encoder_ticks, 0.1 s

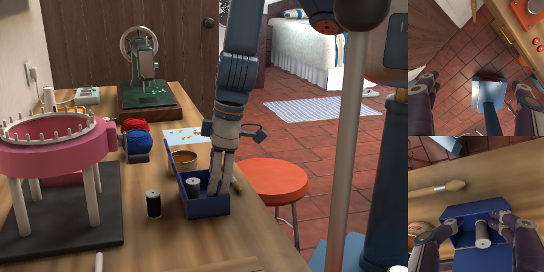R joints 134 13 108 -45 -23 -5, 530 -317 43, 11 -14 -98, 81 59 0, 44, tips 0 -31 146, 12 30 147, -12 30 147. L joints 131 0 64 0 -66 90, 659 225 204, 0 0 -100, 0 -100 0, 126, tips 0 75 145, 12 -74 147, -12 -74 147. Torso joints 678. Camera 1126 38 424, -78 -50 -37, -53 85 -2
3567,2199,3274,1533,1791,1993,44,0,-31,146,12,30,147,-12,30,147,3538,2048,2780,2048,1300,3072,126,0,75,145,12,-74,147,-12,-74,147,678

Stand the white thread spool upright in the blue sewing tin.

3572,2197,3285,1525,1796,2006,44,0,-31,146,12,30,147,-12,30,147,3538,2048,2780,2048,1300,3072,126,0,75,145,12,-74,147,-12,-74,147,678
